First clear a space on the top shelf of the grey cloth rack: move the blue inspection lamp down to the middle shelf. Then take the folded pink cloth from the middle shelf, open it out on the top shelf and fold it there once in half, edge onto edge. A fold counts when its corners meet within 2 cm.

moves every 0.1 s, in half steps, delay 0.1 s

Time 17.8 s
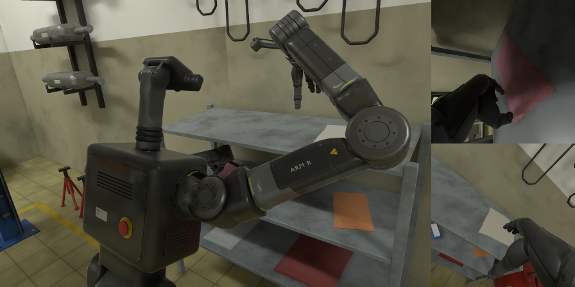C520 R556548452511598514562483577096t515488623i521606624m504606625r487607622l472604602e562551368 L479670587446583516477504403029t515484624i515423625m506456574r490460566l479461559e426625523

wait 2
L499500499
L499504499
L497508500
L497508500
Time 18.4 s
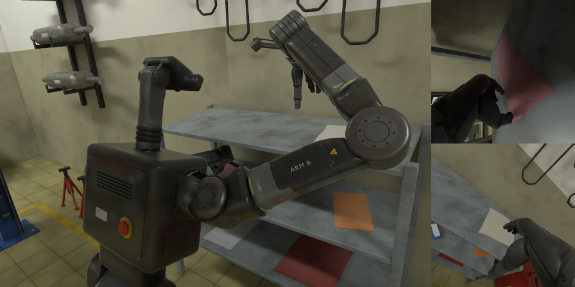C520 R556548452511598514562483577096t515488623i521606624m504606625r487607622l472604602e562551368 L479670587446583516477504403029t515484624i515423625m506456574r490460566l479461559e426625523

L499508499
L499510499
Lt502500501
hold
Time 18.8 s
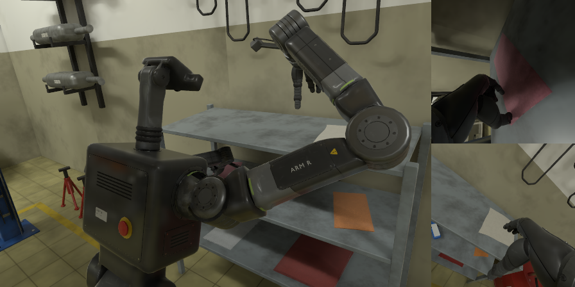C520 R556548451511598514562482577096t515488623i521606624m504606625r487607622l472604602e562551368 L479672587446583516477504403029t512484624i515423625m506456574r490460566l479461559e427626522

L496506499t505500501i500500501
hold
Lt506500501
L496506499500500500500t507500501i500499500
L496508499497500500500
Lt508500500
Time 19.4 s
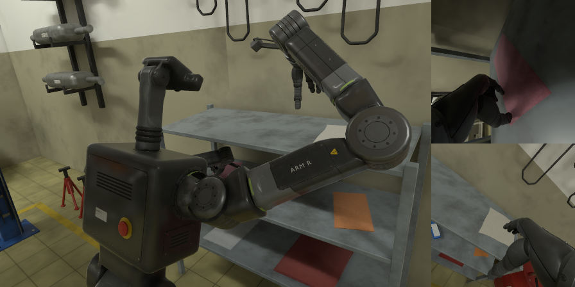C520 R556548452511598514562483577096t515488623i521606624m504606625r487607622l472604602e562551368 L479672587446583516477504403029t512484625i515423626m506456574r490460566l479461559e427626522

hold
L496506499t509500500i500499500
hold
Lt509500500
Lt509500500
Lt510500500
Lt505497500i500503500
Lt502495500i500505500
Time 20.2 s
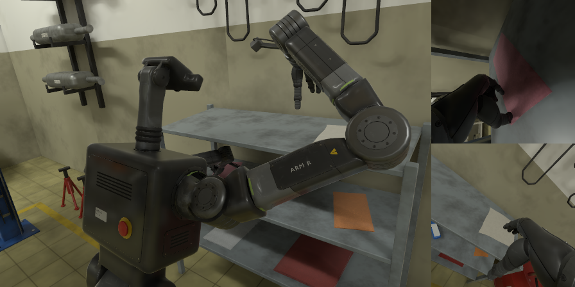C520 R556548452511598514562483577096t515488623i521606624m504606625r487607622l472604602e562551368 L479672587446583515477503403029t514484624i515423625m506456574r490460566l479461559e427625522

Li500505500
L496508499i500505500
Lt503496501i501506500
Li501506500
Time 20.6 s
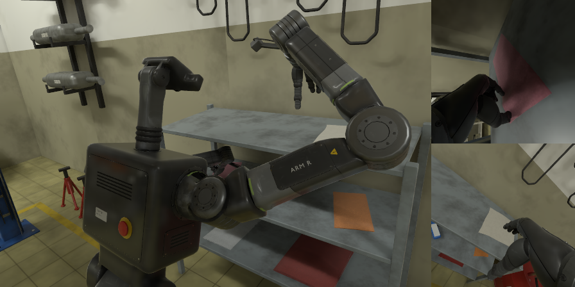C520 R556548451511598514562483577096t515488623i521606624m504606625r487607622l472604602e562551368 L479672587446583515477503403024t512481624i514427626m506456574r490460566l479461559e427625522

Lt503496500i501506500
Lt503494500i500507500
Lt503494500i500507500
Lt503494500i501508500
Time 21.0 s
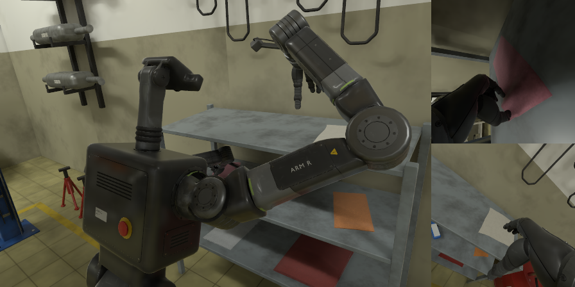C520 R556548451511598514562482577096t515488623i521606624m504606625r487607622l472604602e562551368 L479672587446583516477503403018t512477624i514431626m506456574r490460566l479461559e427625522

Lt503494500i501509499
Lt503494500i501509499
Lt502494500i501508499
Lt502494500i501507500
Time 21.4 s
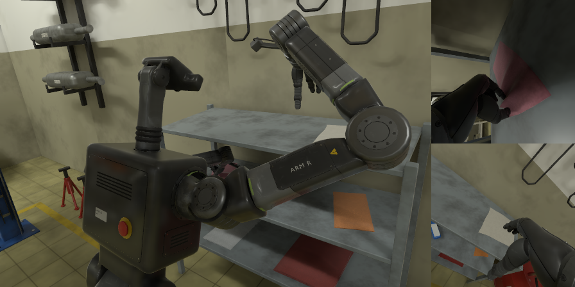C520 R556548451511598514562482577096t515488623i521606624m504606625r487607622l472604602e562551368 L479671587446583516477504403009t513472625i515439626m506456574r490460566l479461559e427625522

Lt502494500i501507500
Lt502494500i500503499
Lt502493500
Lt502493500
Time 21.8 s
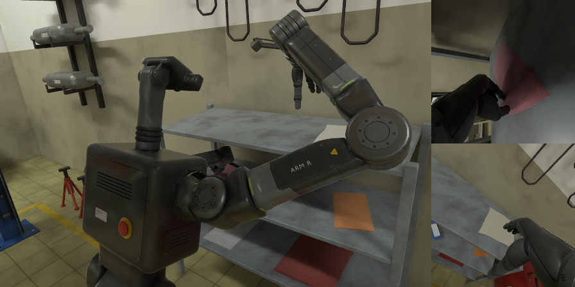C520 R556548451511598514562482577096t515488623i521606624m504606625r487607622l472604602e562551368 L479671587446583516477504403003t513467625i516441627m506456574r490460566l479461559e427625522

L496508496t502492499
Lt502491499
Lt502491499
hold
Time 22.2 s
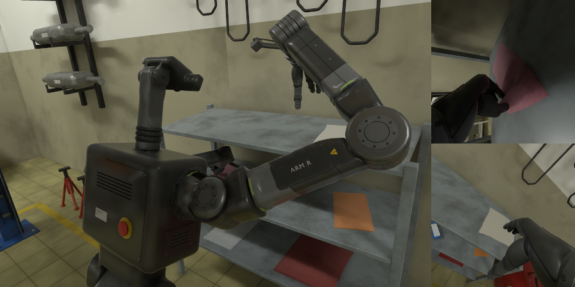C520 R556548452511598514562483577096t515488623i521606624m504606625r487607622l472604602e562551368 L479671587446583516477504403000t513461625i515440626m506456574r490460566l479461559e427626522

hold
Lt502494498i501508498m500500499r500500499
L496510499t502493497i501510497m500500497r500500497l500500498
Lt502493497
Lm500500497r500500497l500500497
Li501508498m500500497r500500497
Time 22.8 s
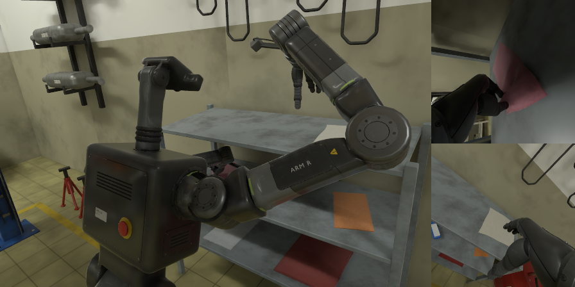C520 R556548451511598514562482577096t515488623i521606624m504606625r487607622l472604602e562551368 L479671587446583516477504403000t514458625i516442626m506456572r490460564l479461558e427626522

Lm500500497r500500497l501499498
Lm500500497r500499498l500499498
L493498490504500498500t502488496i502512496m500500497r500499498
L484480479513502498500t503482493i503518493m500500497r500499498l500499498
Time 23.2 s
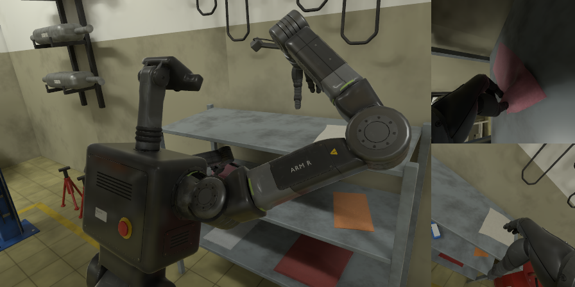C520 R556548451511598514562482577096t515488623i521606624m504606625r487607622l472604602e562551368 L479671587446583516477504403000t514458624i516442626m506456569r490460561l479460555e427626522

L478462471521504498500t503482493m500500497r500499498l500499498
L476450467525506499500t503482493i503518493m500500497r500499498l500499498
L479448464526508502500r500499498l500499498
L482450464524508503500m500499498
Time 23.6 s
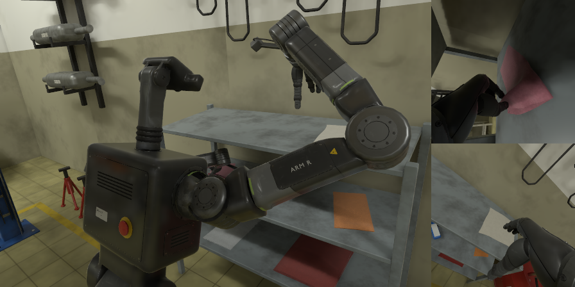C520 R556548452511598514562483577096t515488623i521606624m504606625r487607622l472604602e562551368 L476665583448581528475516405000t514458624i516443626m507456565r490458558l478459553e418628524

L483454468523506505500r500499498
L483460474520504505500
L488472481514502502500
hold
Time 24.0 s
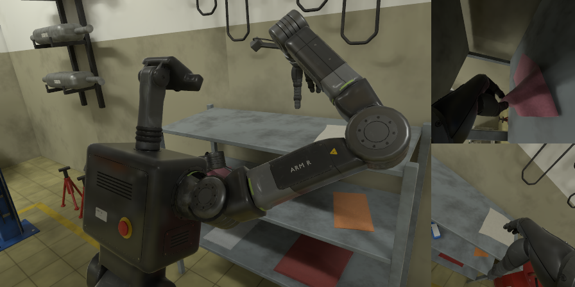C520 R556548452511598514562482577096t515488623i521606624m504606625r487607622l472604602e562551368 L472656577448574543470531410000t513458624i516443626m507455563r490457556l478458551e411628524

hold
L499500499499500501500
hold
hold
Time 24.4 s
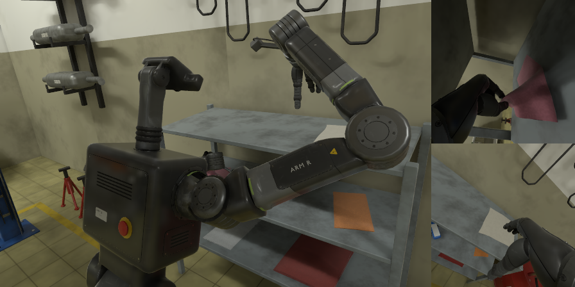C520 R556548452511598514562483577096t515488623i521606624m504606625r487607622l472604602e562551368 L472655576448573545469533411000t513458624i516443626m507455563r490457556l478458551e410628524

hold
Ri499500500m500491500r500498500
Ri497500500m500470494r500475500l501490505
Ri495500500m501448474r501445484l504460505
Ri495500500m502451454r502442458l507438483
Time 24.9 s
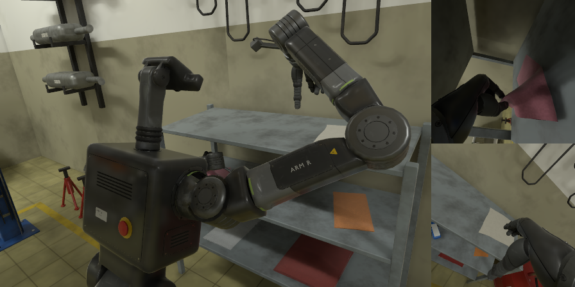C520 R556548452511598514562483577091t515488623i519606624m504583622r487589622l473597606e562551368 L472655576448573545469533411000t513458624i516443626m507455563r490457556l478458551e410628524

Rm502472458r502464448l506450456
Rr501489464l503478457
Rr501499485l500499478
Rl500500494
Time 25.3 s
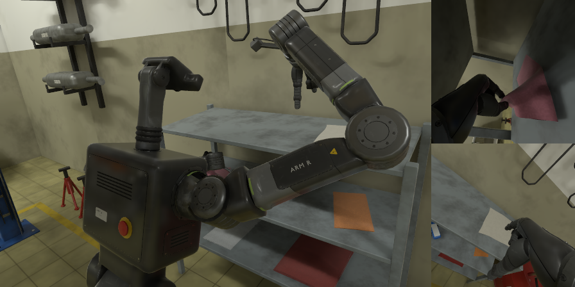C520 R556548452511598514562482577072t515488623i515605624m506544575r490540569l479538565e562551368 L472655576448573545469533411000t513458624i516443626m507455563r490457556l478458551e410628524

Rl501500498
Rt500501500i500496501r500500499l501500496 Lt503481492
Rt500506502i500488502l500501497 L494494492499508499500t504480491i504520491
Rt500511501i500483501 L489490479494518497500
Rt500515501i500486501 L482486467490528496500t503480492i503521491e438490508
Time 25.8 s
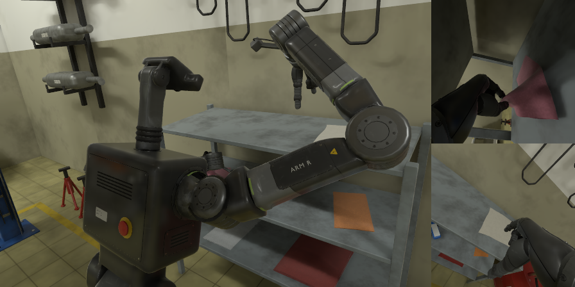C520 R556548452511598514562483577064t515491624i515596625m506544575r490540566l479539560e562551368 L471654575449573546466532412000t515457624i519443626m507455563r490457556l478458551e409628525

Ri500489500 L479482458486534495500e427484508
Rt500510500i500489500 L474480454484536493500t503480492e419482504
Rt500511500i500496500 L476480453484538493500e419480499
Rt500511500i500495500 L476482453486538495500e421476497
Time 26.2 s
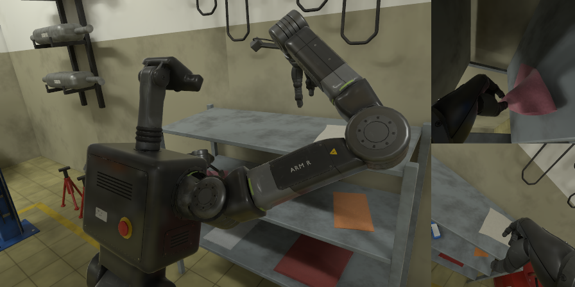C520 R556548452511598514562483577040t515507625i515580626m506544575r490540566l479539560e562551368 L468651567463579549447526419000t512457624i516442626m507455563r490457556l478458551e395626526

Rt500502500i500495500m500500499 L476482453486538495500
Ri500499500 L477482454484538493500
Rt500502500i500500499 L477480454484538493500
Rt500507499i501494499l500500499 L477480454484538493500
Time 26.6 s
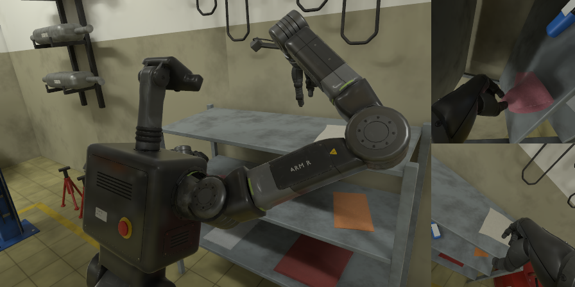C520 R556548452511598514562483577034t515512625i515577626m506544574r490540566l479539560e562551368 L464648558479585549428521433000t513457624i516442626m507455563r490457556l478458551e379621525

Rt500500499i500499500l501500500 L478476453484538493500
Rt500501500i500502501 L481474453486538495500
Rm500500501 L484470452486538495500
L490468452486540495500
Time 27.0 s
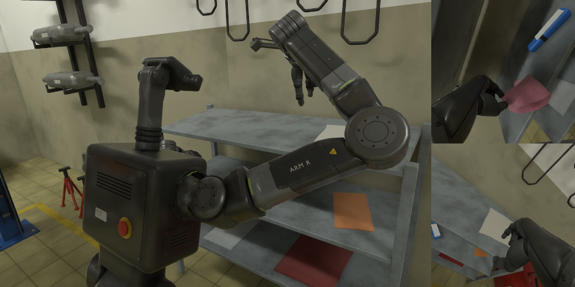C520 R556548452511598514562483577030t515515624i515577626m506544574r490540566l479539559e562551368 L460644548494590544414518452000t513457624i516442626m507455563r490457556l478458551e365612522

L494462451486540495500
L501454449486540495500
L509444449488540495500
L522432447490538496500
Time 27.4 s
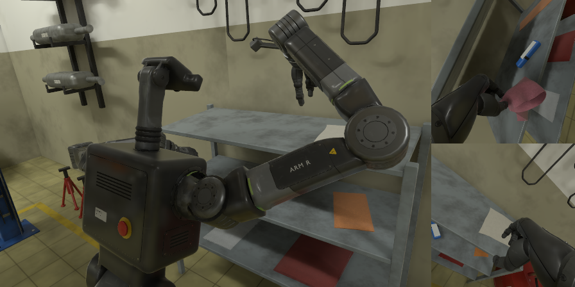C520 R556548452511598514562483577029t515516624i515577626m506544575r490540566l479539560e562551368 L460637538508594534404517476000t513457624i516442626m507455563r490457556l478458551e355602519

L535418445493536496500
L547408443494536497500
L550406446499534499500e567500543
L552406447499530499500
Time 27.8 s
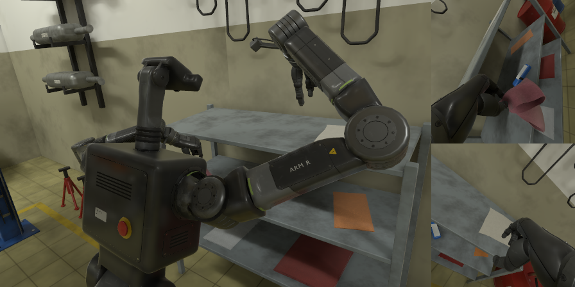C520 R556548452511598514562483577029t515516624i515577626m506544575r490540566l479539560e562551368 L468621527518595527402519500000t513457624i516442626m507455563r490457556l478458551e359600522

L553406449499530499500
L555404447497530497500
L553406449499530499500
L553404449499530499500
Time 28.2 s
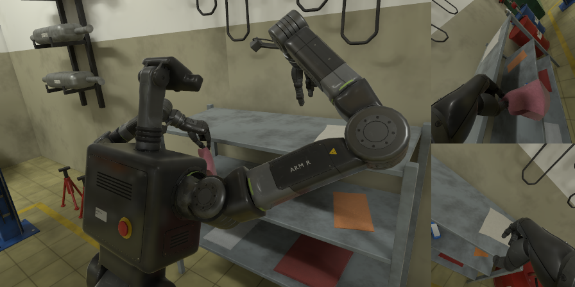C520 R556548452511598514562483577029t515516624i515577626m506544575r490540566l479539560e562551368 L479602517524595522404520520000t513457624i516442626m507455563r490457556l478458551e376598531

L555402450500528497500
L556404454501524499500
L557404460504522498500
L560402465510516498500e596428499
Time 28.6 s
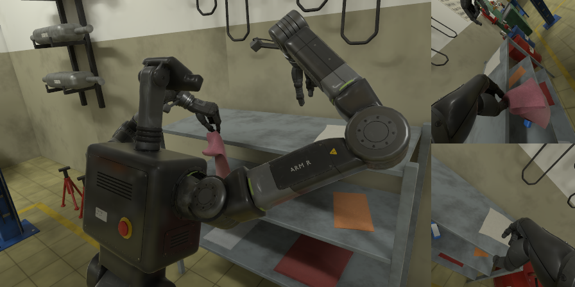C520 R556548452511598514562483577029t515516624i515577626m506544575r490540566l479539560e562551368 L490583507528594518409520537000t513457624i516442626m507455563r490457556l478458551e398590536

R499498499 L560402471513510498500
R502500504499494499500 L563400477517504499500
R508506512497484494500 L565402484520500499500
R512510522496474493500 L566402491524494498500
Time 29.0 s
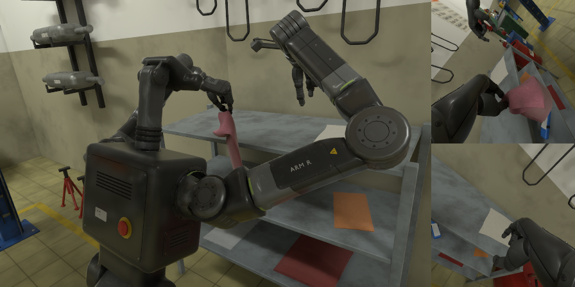C520 R557548452511598513559483579029t515516624i515577626m506544575r490540566l479539560e562551368 L503564502530592525412516545000t513457624i516442626m507455563r490457556l478458551e417575534

R515514528497468492500 L566402496527492498500
R517516532497464492500 L569402499527490498500
R518516530495464490500 L572408502527492498500
R517516532495462490500e506512508 L582428511525498496500
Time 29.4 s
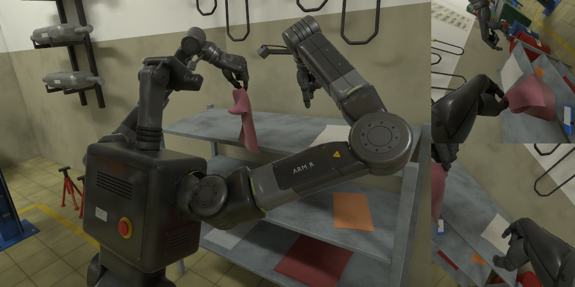C520 R561552458513598513540482590029t515516624i515577626m506544575r490540566l479539560e564554369 L517545501528587541410509543000t513457624i516442626m507455563r490457556l478458551e432557525

R517516535495462490500 L596454523521506495500
R515518536495462490500 L585496546513512495500
R513518536495464490500 L558532567505516494500e517532508
R508516538497464489500 L519562583501514496500
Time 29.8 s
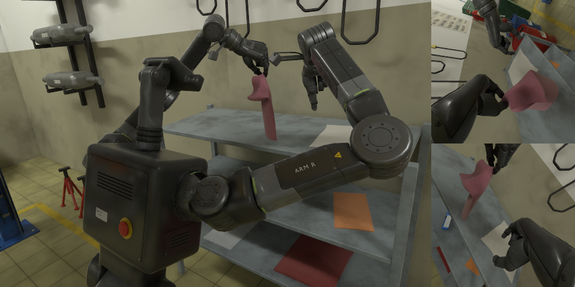C520 R565556465516598513514484598029t515516624i515577626m506544575r490540566l479539560e566556372 L535538507532581550412505547000t513457624i516442626m507455563r490457556l478458551e444549515

R507516539498462490500 L486574585497512497500
R507518539500462489500 L468580582496510499500
R506520541500462489500 L465582579496510499500
R503520544500464489500 L465582579497510500500
